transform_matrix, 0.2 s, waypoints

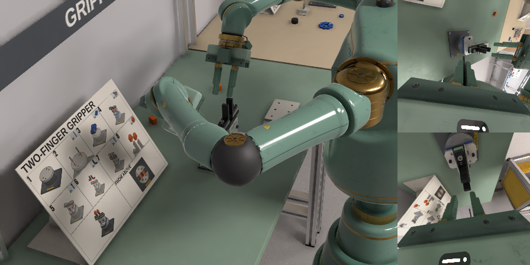R 438 16 1080, 0 51 -86, -100 1 0, 30. L 438 194 1094, 0 -67 -75, -23 -73 65, 4. Base. Camera -87 1283 1923, 35 -74 -58, -92 -39 -6
right matrix: -0.006 -1.000 0.000 0.438 -0.859 0.005 0.512 0.016 -0.512 0.003 -0.859 1.080; gripper: 0.030
left matrix: 0.973 -0.229 0.004 0.438 -0.168 -0.727 -0.666 0.194 0.155 0.648 -0.746 1.094; gripper: 0.004
base: 0.000 0.000 0.000

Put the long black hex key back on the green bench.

right matrix: -0.003 -1.000 0.004 0.441 -0.782 0.005 0.623 0.079 -0.623 -0.001 -0.782 1.088
left matrix: 0.999 -0.044 0.008 0.439 -0.026 -0.714 -0.699 0.207 0.037 0.698 -0.715 1.084; gripper: 0.000
